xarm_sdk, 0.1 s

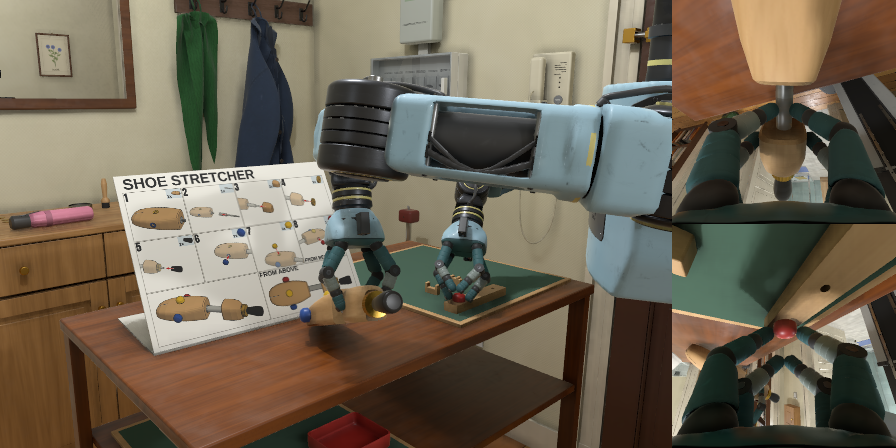R 311 -234 50, -1 67 -75, -100 -2 0, 22, tips 18 -18 131, 19 21 131, -19 8 131, -19 -7 131. L 412 32 103, -17 30 -94, -77 -64 -7, 9, tips 19 13 130, 19 -13 130, -19 -32 131, -19 31 131. Base. Camera 146 790 387, 36 -91 -21, -93 -37 0
right.set_servo_cartesian([311.4, -233.8, 50.4, -179.9, 41.8, -88.7])
right.set_gripper_position(167)
right.move_thumb(18.4, -17.6, 131.3)
right.move_index(18.6, 20.5, 131.1)
right.move_middle(-18.6, 7.5, 131.3)
right.move_ring(-18.6, -7.3, 131.4)
left.set_servo_cartesian([411.9, 31.9, 103.5, -176.0, 19.9, -48.9])
left.set_gripper_position(68)
left.move_thumb(18.6, 12.6, 129.9)
left.move_index(18.6, -12.6, 130.0)
left.move_middle(-18.6, -32.2, 131.0)
left.move_ring(-18.6, 30.5, 130.6)
base.move(0.0, 0.0, 0.0)

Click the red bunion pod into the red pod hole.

right.set_servo_cartesian([311.4, -233.9, 50.4, -179.9, 41.8, -88.7])
right.set_gripper_position(38)
right.move_thumb(18.4, -11.1, 128.8)
right.move_index(18.6, 11.0, 128.1)
right.move_middle(-18.6, 0.1, 126.8)
right.move_ring(-18.6, 0.7, 126.9)
left.set_servo_cartesian([411.8, 31.9, 104.2, -175.8, 20.6, -48.6])
left.set_gripper_position(1)
left.move_thumb(18.7, -4.7, 121.8)
left.move_index(18.6, 13.4, 115.4)
left.move_middle(-19.6, 0.3, 119.7)
left.move_ring(-18.6, -2.2, 118.4)
base.move(0.1, 0.2, 0.0)
